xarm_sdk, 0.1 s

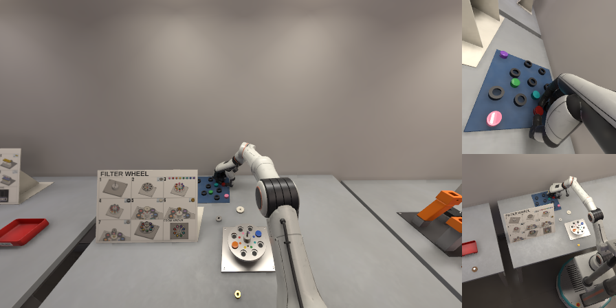R 798 179 4, 0 0 -100, 46 89 0, 9, tips 24 44 155, 25 87 157, 9 62 105, -14 57 94, -30 56 84. Base. Camera 34 155 629, 88 -2 -47, -3 -100 0
arm.set_servo_cartesian([798.2, 179.1, 3.9, -179.7, 0.0, 152.3])
arm.set_gripper_position(57)
arm.move_thumb(24.2, 44.2, 155.1)
arm.move_index(25.0, 87.3, 157.0)
arm.move_middle(9.1, 62.1, 105.4)
arm.move_ring(-13.7, 57.2, 94.0)
arm.move_little(-29.9, 55.7, 84.5)
base.move(0.0, 0.0, 0.0)

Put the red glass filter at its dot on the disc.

arm.set_servo_cartesian([798.1, 179.0, 3.8, -179.7, -0.1, 152.3])
arm.set_gripper_position(58)
arm.move_thumb(24.2, 44.6, 153.6)
arm.move_index(24.9, 85.5, 155.5)
arm.move_middle(9.1, 62.0, 102.4)
arm.move_ring(-13.7, 57.2, 91.5)
arm.move_little(-29.8, 55.7, 82.4)
base.move(0.1, -0.2, 0.0)
